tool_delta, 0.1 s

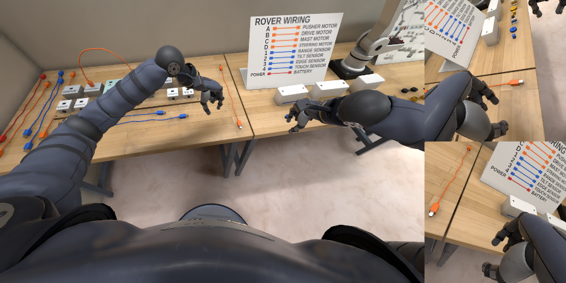R 271 409 311, -9 100 1, 8 -1 100, 17, tips 15 24 125, 15 69 126, 6 43 74, -10 40 66, -21 39 60. L 5 412 386, 10 98 -16, -81 -2 -58, 17, tips 15 -24 125, 15 -69 125, 6 -43 74, -10 -40 66, -22 -39 59. Base. Camera 1297, 0 86 51, 100 0 0

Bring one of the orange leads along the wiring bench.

R500500500500500500500t500500500i500500500m500500500r500500500l501500499 L527454498499495524501t500500500i500500500m500500500r500500500l500500500 B500500500
